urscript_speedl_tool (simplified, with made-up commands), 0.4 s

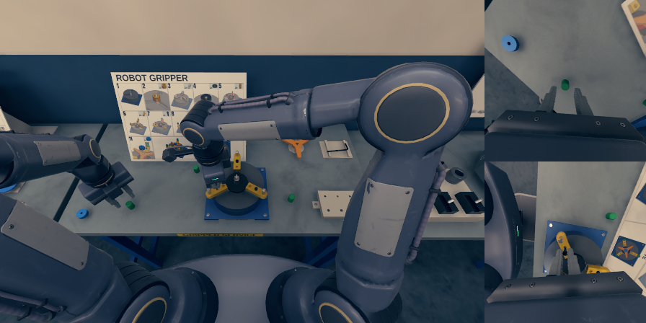R -74 518 299, 1 100 -1, -26 1 97, 9. L -353 585 280, 0 100 0, 71 0 71, 35. Base. Head 0 54. Camera 645, 0 81 58, 100 0 0

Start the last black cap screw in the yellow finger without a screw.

right: speedl(in_tool([0.000, -0.001, 0.010, 0.00, 0.00, 0.00]), a=5)
right: rq_move(255)
left: speedl(in_tool([0.000, 0.000, 0.000, 0.00, 0.00, 0.00]), a=5)
left: rq_move(174)
set_base([0.000, 0.000, 0.000])
set_head([0.00, 0.00])
